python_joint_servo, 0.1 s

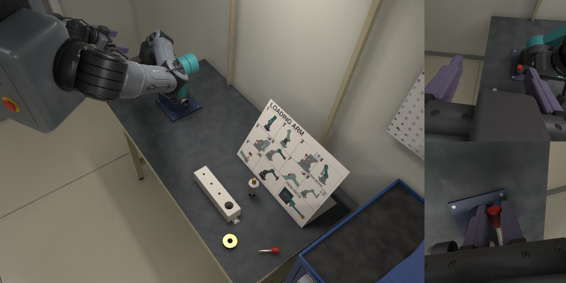R joints 47 6 -61 56 -65 -41 144, 527 11 182, 11 18 -98, 48 85 21, 21. L joints 51 55 -81 120 -13 -47 71, 528 136 368, 74 -30 -61, -49 -86 -18, 94. Torso joints 583. Base. Camera -414 -753 1264, 56 27 -79, 44 -90 0
right.servo_j([0.827, 0.101, -1.065, 0.982, -1.135, -0.707, 2.519])
right.gripper.move(0.021)
left.servo_j([0.892, 0.967, -1.415, 2.093, -0.231, -0.817, 1.235])
left.gripper.move(0.094)
torso.move(0.583)
base.move(0.000, 0.000, 0.000)

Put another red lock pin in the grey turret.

right.servo_j([0.839, 0.094, -1.063, 0.950, -1.128, -0.695, 2.496])
right.gripper.move(0.000)
